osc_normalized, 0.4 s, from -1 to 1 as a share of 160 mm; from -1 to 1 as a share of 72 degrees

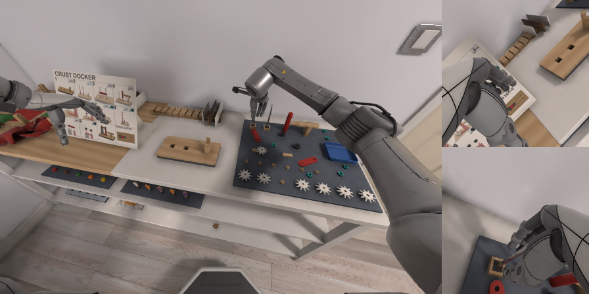R 783 -162 84, 0 0 -100, 89 -45 0, 24, tips 15 30 134, 25 71 136, 6 71 136, -11 71 131. L 525 435 204, 0 0 -100, -89 45 0, 104, tips 9 10 133, 25 -112 135, 6 -113 135, -11 -113 131. Base. Head 0 46. Camera 136 2 529, 70 0 -72, 0 -100 0

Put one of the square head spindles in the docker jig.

[0.013, -0.004, 0.207, 0.000, 0.000, 0.000, 0.45, -0.002, -0.013, 0.000, 0.002, 0.015, 0.000, 0.000, 0.015, 0.000, 0.000, 0.016, 0.000, 0.000, 0.000, 0.000, 0.000, 0.000, 0.000, -1.00, 0.000, 0.000, 0.000, 0.000, 0.000, 0.000, 0.000, 0.000, 0.000, 0.000, 0.000, 0.000, 0.000, 0.000, 0.000, 0.000, 0.000]
